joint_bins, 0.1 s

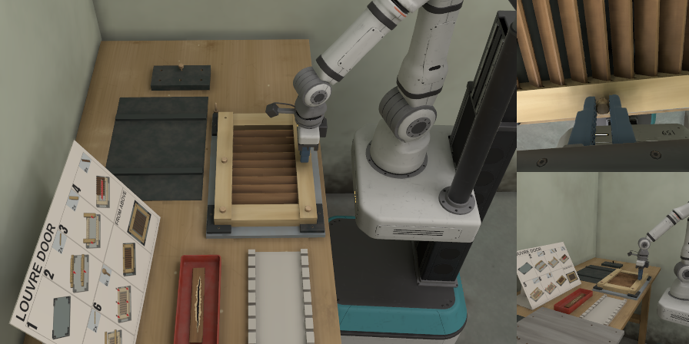R joints -22 -7 144 -1 43 20, 314 99 55, 2 -1 -100, 5 -100 1, 13. Torso joints 380. Base. Camera 374 1135 1175, 3 -66 -75, -100 -5 0

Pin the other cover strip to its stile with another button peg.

128 129 129 128 126 128 1 128 128 128 128
